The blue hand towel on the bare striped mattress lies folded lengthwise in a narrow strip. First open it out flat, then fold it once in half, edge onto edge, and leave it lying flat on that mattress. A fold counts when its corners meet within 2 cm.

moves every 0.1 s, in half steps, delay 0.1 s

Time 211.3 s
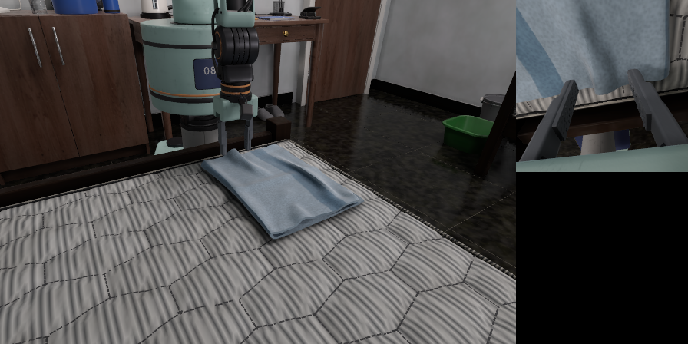C531 R489588417498600499416498446053e482437440

R500526500
R500516500500500500505
hold
hold
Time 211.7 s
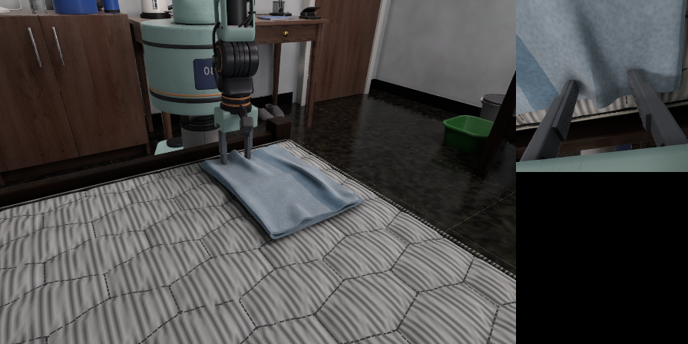C531 R489592417498600499416498446053e483440439

hold
R500506502500500500507
R500504500
R498504498500500500509
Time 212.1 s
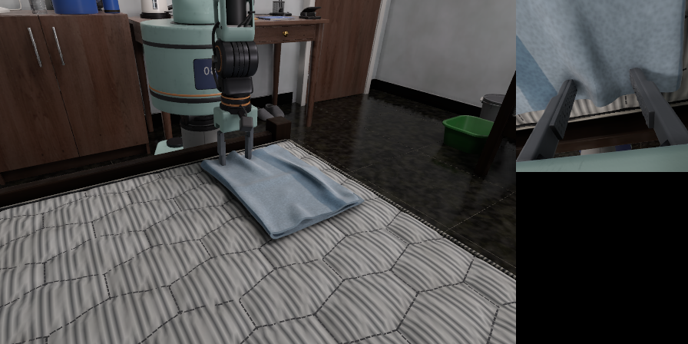C531 R488592417499600499416498447059e482440439

R496502499
R496504499500500500509
R495502497
R496504499500500500509
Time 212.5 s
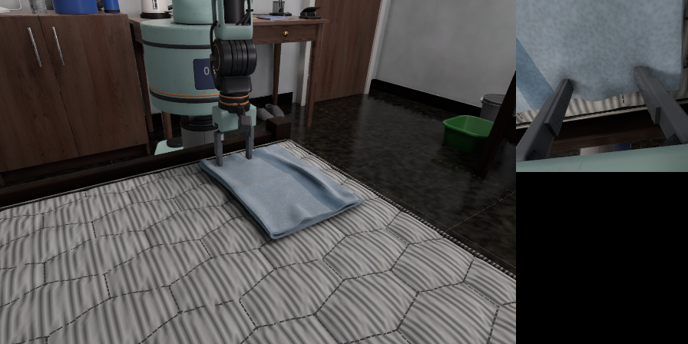C531 R487591416499600499416498447070e481439439

R493502497
R496504499
R493502497
R493502497
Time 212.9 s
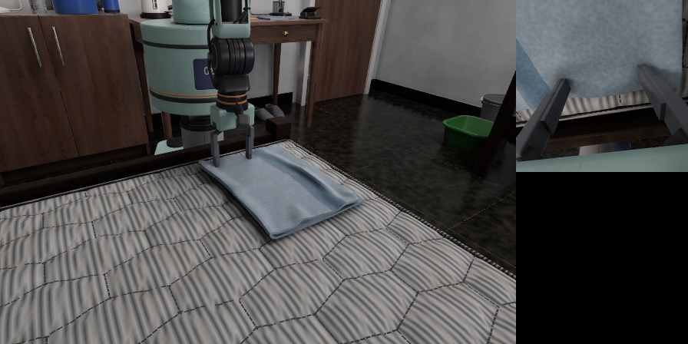C531 R487591416499600499416499446076e479439439

hold
hold
hold
R496482499
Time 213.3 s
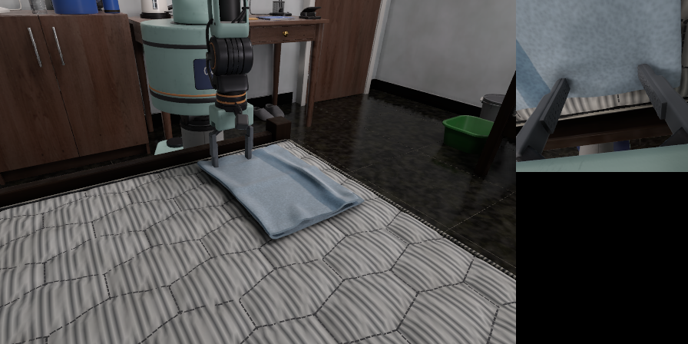C531 R487591415499600499416499446077e479439438

R501460496
R523442485500500500497
R551442470500500500495
R579462452
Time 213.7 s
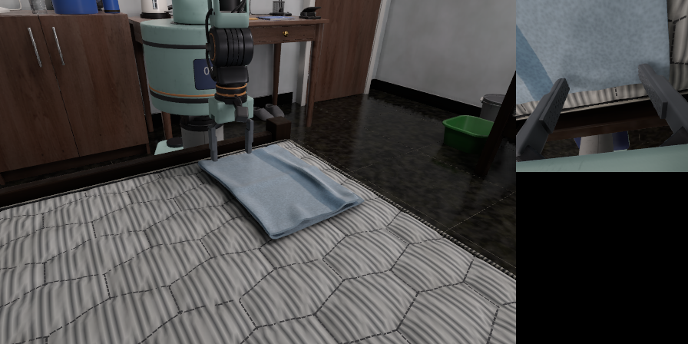C531 R489583414499600499416499446077e480433442

R596484442500500500496
R607498437
R609502435502500500497
R609502435
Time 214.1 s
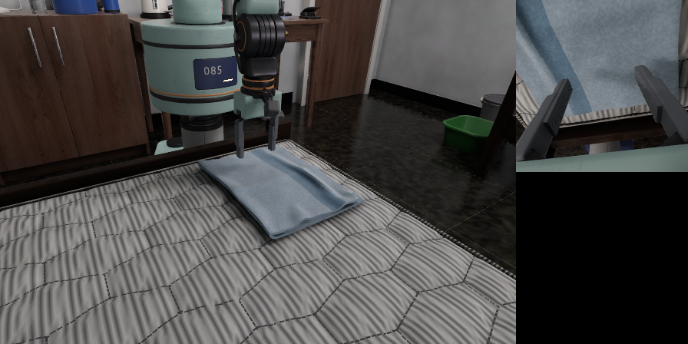C531 R506580403499600499415499447067e489437443

R609504435500500498497
R609502435
R607502437500500498497
R605502438
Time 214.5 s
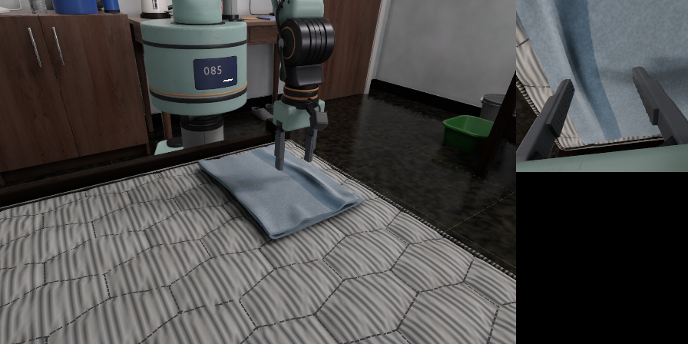C531 R526581391500600500415500447061e497448442

R598502442
R579502452
R558500465
R531500481
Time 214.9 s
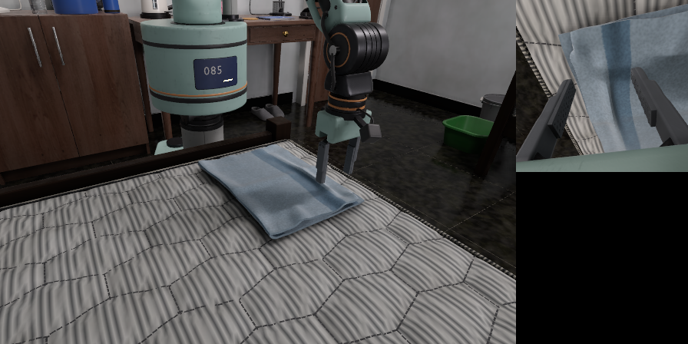C531 R542581381500600500415500447061e504462442

hold
hold
hold
R495508487503506493511
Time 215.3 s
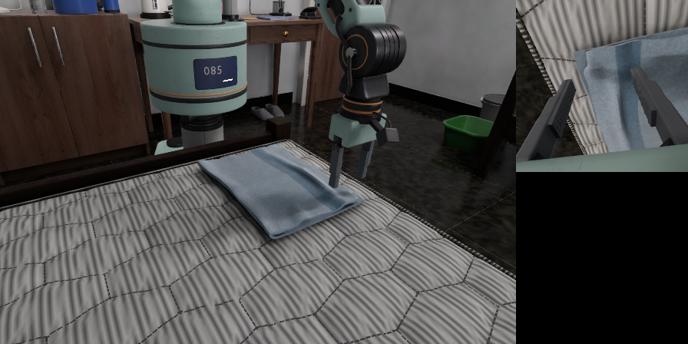C531 R545581379500600500415500447061e504463442

R490518474506510489518
R487528468508512488500
R490530475506508490500
R495530487
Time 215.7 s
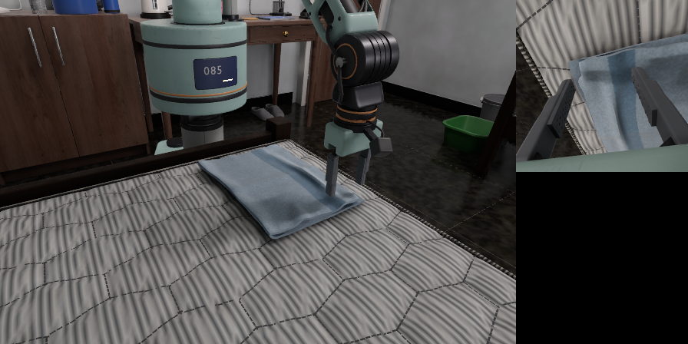C531 R544585375506600503413507451077e500470438

R496528493
R500520498
R500510500
R500504500
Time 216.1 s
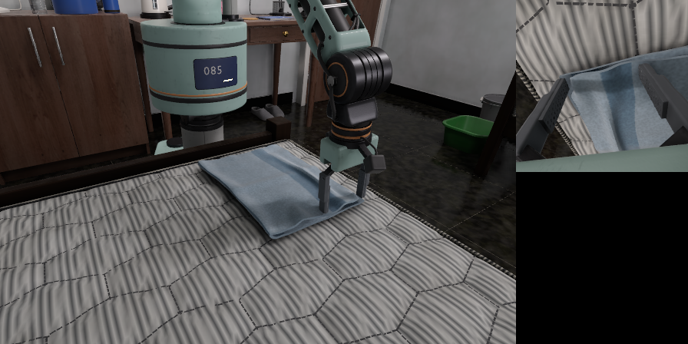C531 R543589374507600504412508452078e499474437

hold
R500502500500502500495
hold
R500502502500500498500
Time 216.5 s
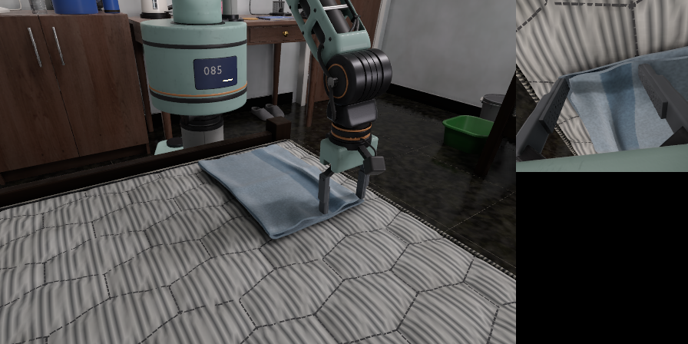C531 R543590374507600504412508453078e499475437

hold
R500502502500500498493
R500502500
R497504497502500500495
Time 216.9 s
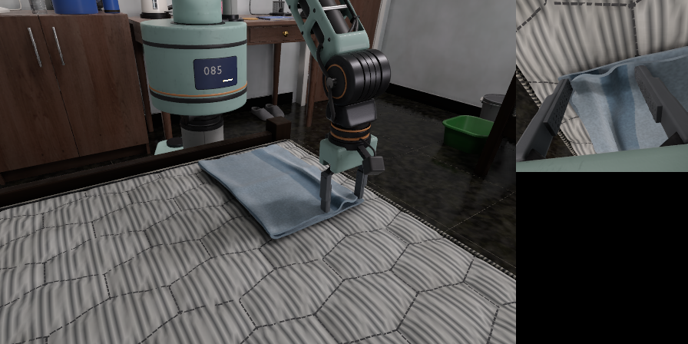C531 R543590374508600503412508453067e499474437

R495504497502500498500
R493504497502500498494
R491502498
R493504497502500498500
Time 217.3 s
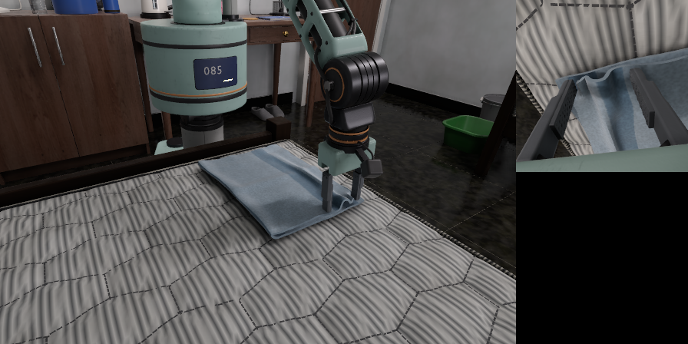C531 R542591373508600504412509453056e498475437

R493504497
R493504497502500498500
hold
hold
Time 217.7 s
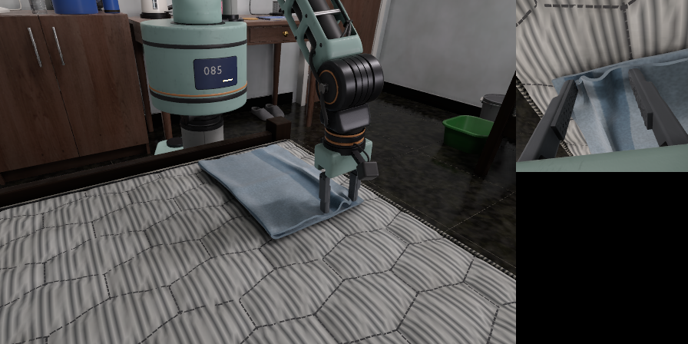C531 R541591373510599505412511453055e496476436

R498502498
hold
hold
R498502500503500495497
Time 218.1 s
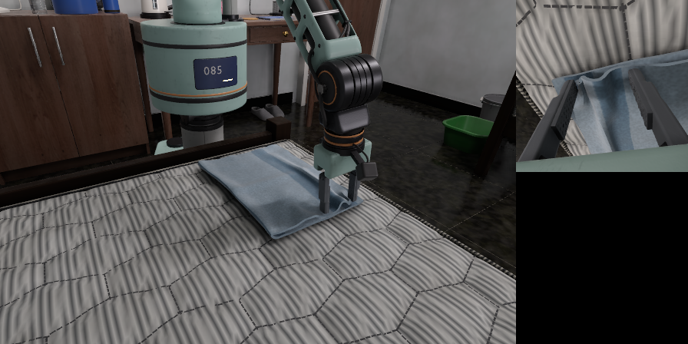C531 R541591373510599505412511453055e496476436

R498500498504500491490
R496500499506500489490
R493504497503500493490
R496506499500500500500
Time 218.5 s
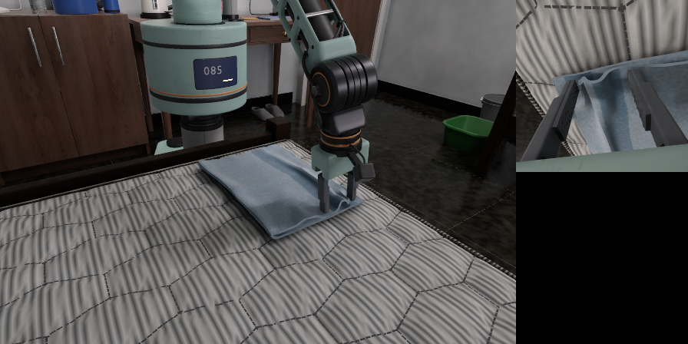C531 R541591373515599507413516454045e493477434

R495506497495500507500
R496508499493500514500
R496510499491500516500
R498508498491500516500
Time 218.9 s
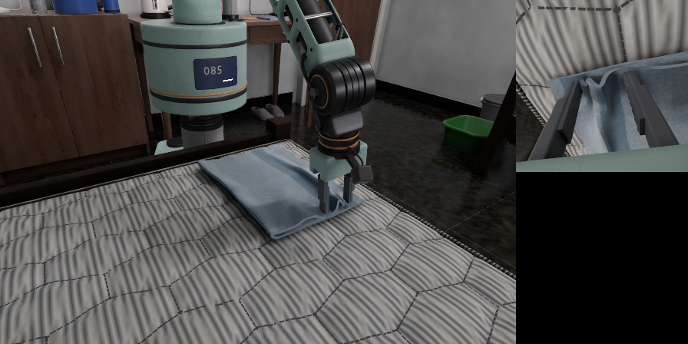C531 R540592372510599505412511453044e497477436

R498508498492500512500
hold
hold
R498504500500500502500
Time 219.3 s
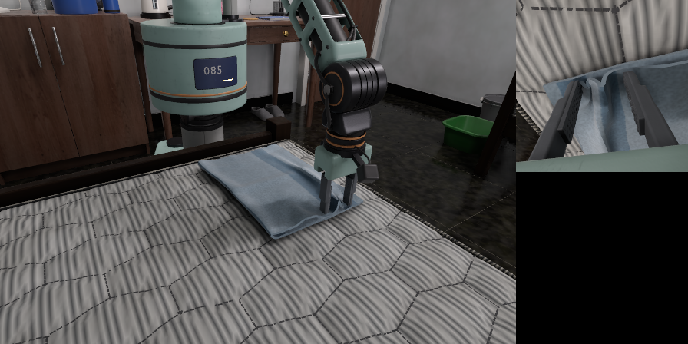C531 R540593372503600501412503453044e500477437

hold
hold
R500500500
hold
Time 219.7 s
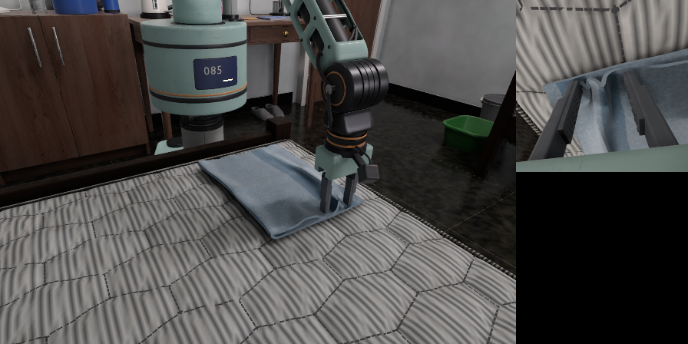C531 R540593372503600501412503453044e500477438

R500500500
hold
R500500500
hold
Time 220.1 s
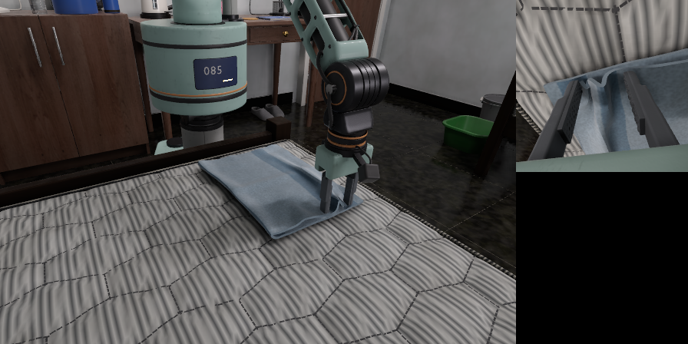C531 R540593372503600501412503453044e500477438

hold
R500500500
R500500500500500500506
R498502500
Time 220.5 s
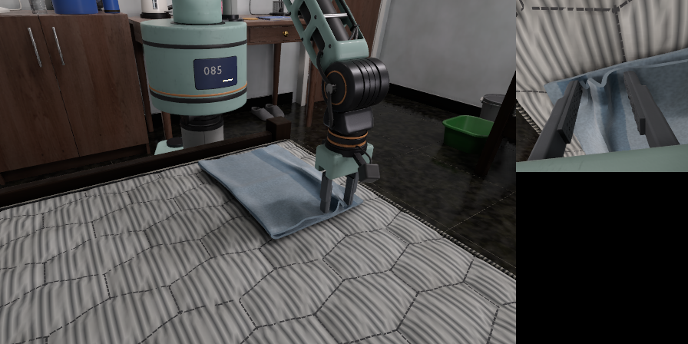C531 R540593372503600501412503453044e500477438

R496506499500500500512
R498506500
R498508500498500502509
R503504503
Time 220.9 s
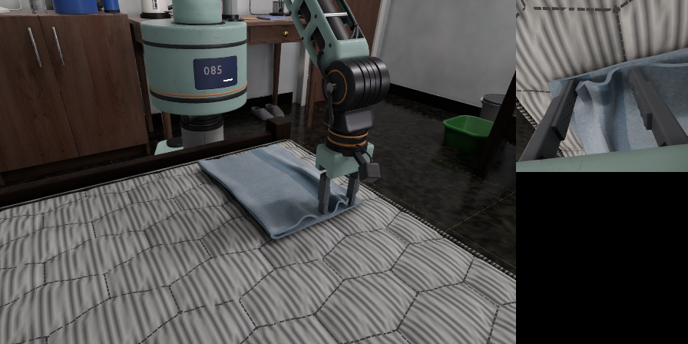C531 R540592372503600501412503453057e501477438

R500506502500500500509
R503504503
R501506504500500500509
R503504505
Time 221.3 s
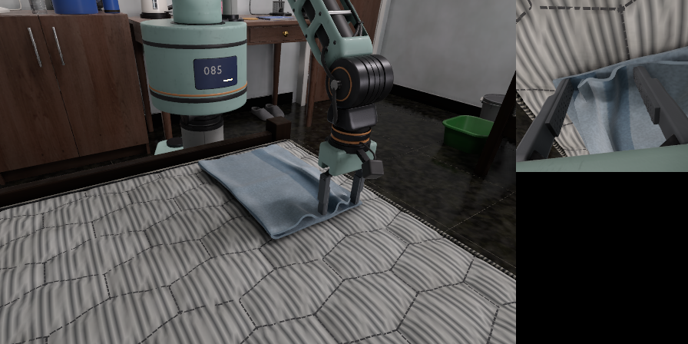C531 R541591373502600500412502453069e502476439

R503506503500498500508
R503504505
R503504503
R505504505
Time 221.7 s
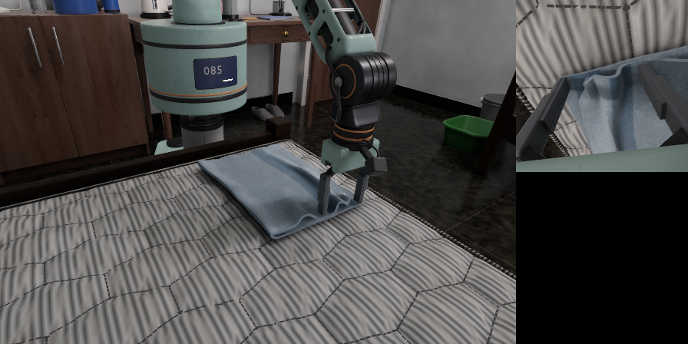C531 R542591373501600500412501452077e502475439

R505504505
R505504505
hold
hold
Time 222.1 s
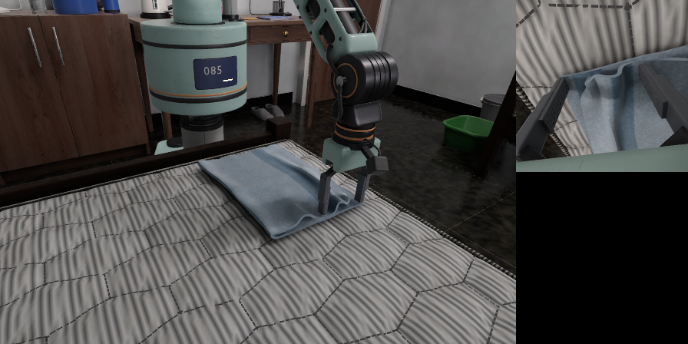C531 R542591373501600499412500452079e503475439

R503488503
R500474502502500498490
R493476497502496498490
R484490491500492500460
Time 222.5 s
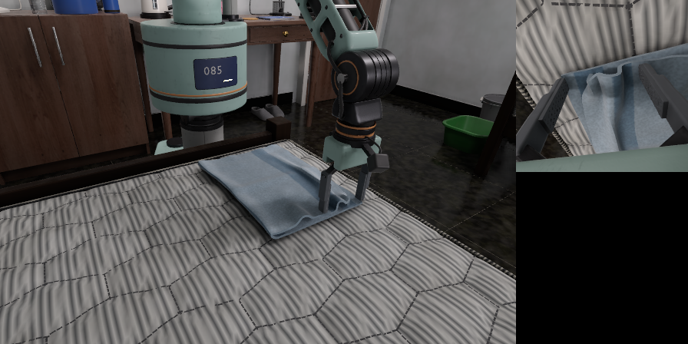C531 R543588374501600500412501452079e502472439

R481504490500490502460
R483506489500490502460
R488506492500494500462
R493506495
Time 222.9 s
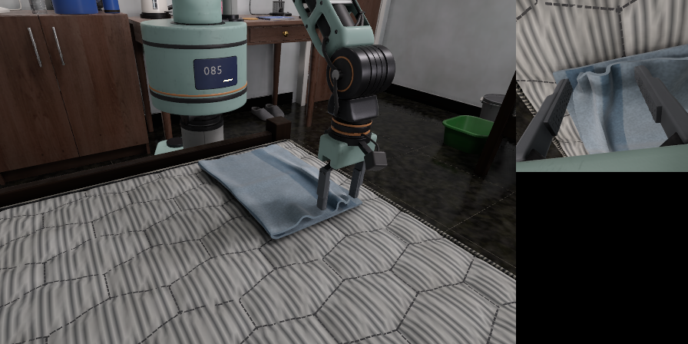C531 R539588372500600500415500447059e500473438

R498512500
R500518502
R500520500
R500518500
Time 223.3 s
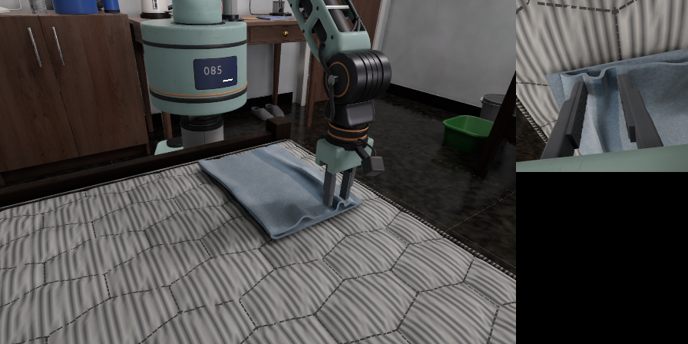C531 R539591372501600500415501447031e500476438

hold
hold
hold
R500500500500500500490
